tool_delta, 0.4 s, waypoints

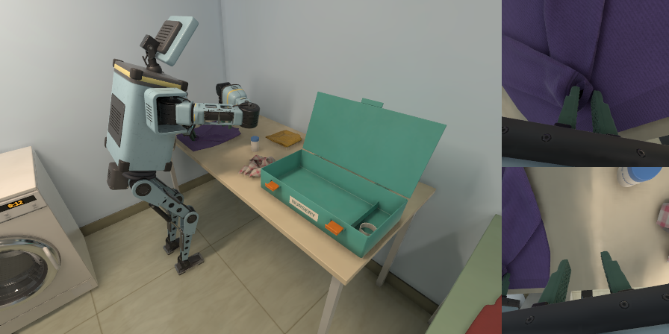R -154 579 1340, -1 100 -1, 74 0 -67, 44. L -395 719 1474, 10 91 40, -22 41 -89, 18. Base. Camera 1547, -1 55 84, 100 2 0

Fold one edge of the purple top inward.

R500500500 L500507491499500500506 B500500500
